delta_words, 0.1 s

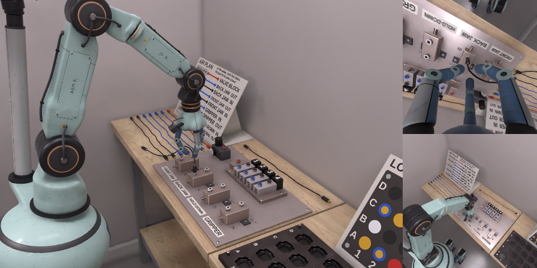R -40 624 1153, 0 100 0, -38 0 93, 24, tips 0 -20 146, 17 10 146, -18 10 147. Camera 755, -1 44 90, 100 2 0

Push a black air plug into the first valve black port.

R left 19 up 26 away 6 cw 7 close 1t500499500i500500500m500500500
